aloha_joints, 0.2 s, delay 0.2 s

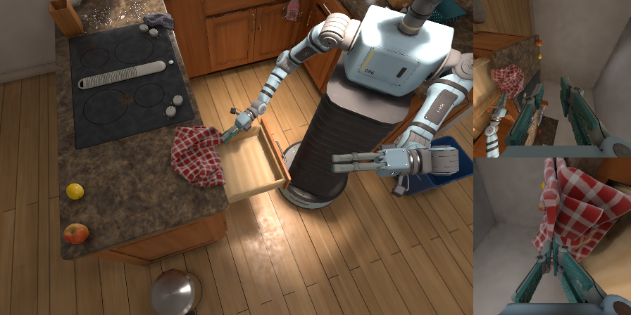R joints -17 31 74 -120 -24 59, 402 -489 926, 93 -33 -13, -17 -11 -98, 2. L joints 61 -9 85 54 -88 -112, 553 -44 1353, 39 -89 -24, 23 -16 96, 30. Torso joints 472. Camera 923 -159 1970, -39 -20 -90, -45 89 0
[1.069, -0.153, 1.485, 0.938, -1.542, -1.953, 0.25, -0.288, 0.547, 1.297, -2.089, -0.427, 1.023, 0.02, 0.472]

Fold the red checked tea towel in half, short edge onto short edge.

[1.069, -0.154, 1.485, 0.937, -1.542, -1.953, 0.25, -0.289, 0.539, 1.312, -2.049, -0.429, 1.044, 0.00, 0.472]
